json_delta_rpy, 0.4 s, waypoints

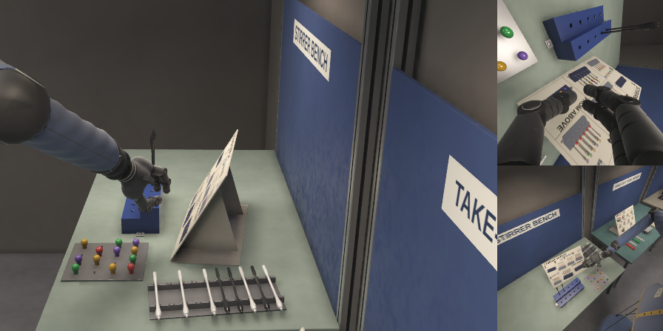R 667 -211 179, 58 54 -61, 43 43 79, 9, tips 0 -17 177, 15 15 178, -15 15 178. Base. Camera 268 -1819 866, 36 87 -34, 93 -37 3

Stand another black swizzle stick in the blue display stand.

{"arm": {"position": {"x": 16.8, "y": -92.8, "z": 0.0}, "rotation": {"roll": -26.6, "pitch": -0.2, "yaw": 23.5}, "grip": 0.07, "thumb": {"thumb_x": 0.0, "thumb_y": -0.3, "thumb_z": -0.7}, "index": {"index_x": 0.0, "index_y": -0.3, "index_z": -0.8}, "middle": {"middle_x": 0.0, "middle_y": -0.1, "middle_z": 0.0}}}
